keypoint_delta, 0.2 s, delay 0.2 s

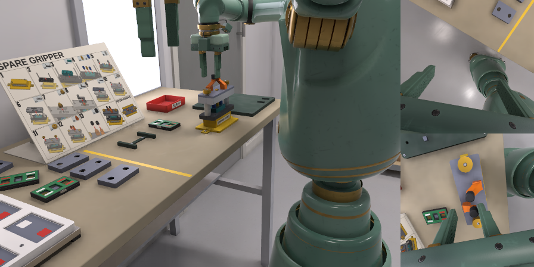R 23 239 1162, 0 100 0, 86 0 -51, 37. L -68 78 639, 0 100 0, 25 0 97, 110. Base. Camera 400, -1 35 94, 100 4 0

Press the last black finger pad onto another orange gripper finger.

R505501498500499501500500501 L500500500 B500500500
